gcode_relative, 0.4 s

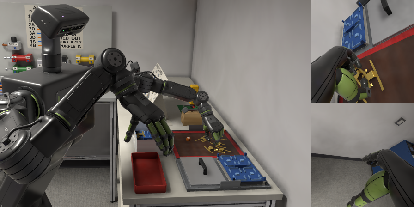R 461 -170 363, 0 0 -100, 100 0 0, 96, tips 15 -12 123, 21 106 124, 4 106 125, -13 107 122, -28 104 102. L 454 600 37, 13 10 -99, -76 65 -3, 14, tips 18 -26 106, 18 -68 108, 7 -43 74, -10 -40 66, -22 -39 60. Base. Camera 794 -917 754, -37 87 -33, 91 41 5

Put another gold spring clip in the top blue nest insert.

T1 G91 G1 X0.4 Y0.1 Z-0.1
T2 G91 G1 X0.9 Y-0.7 Z-26.7 A-0.8 B1.3 C0.1 S14.3
